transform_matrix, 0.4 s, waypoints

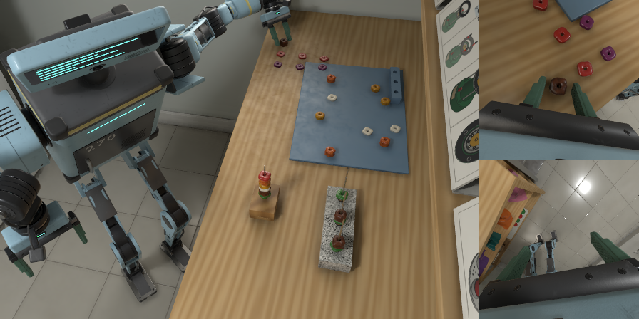R 431 -291 243, 0 0 -100, 0 -100 0, 110. L -53 802 22, 57 -6 -82, -10 -99 0, 48. Base. Camera 1048 -246 1055, -53 38 -76, 62 78 -4
right matrix: 1.000 0.000 0.001 0.431 0.000 -1.000 -0.001 -0.291 0.001 0.001 -1.000 0.243; gripper: 0.110
left matrix: 0.814 -0.105 0.571 -0.053 -0.085 -0.994 -0.062 0.802 0.574 0.002 -0.819 0.022; gripper: 0.048
base: 0.000 0.000 0.000

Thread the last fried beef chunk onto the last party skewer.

left matrix: 0.815 -0.105 0.571 -0.053 -0.085 -0.994 -0.061 0.802 0.574 0.002 -0.819 0.023; gripper: 0.022
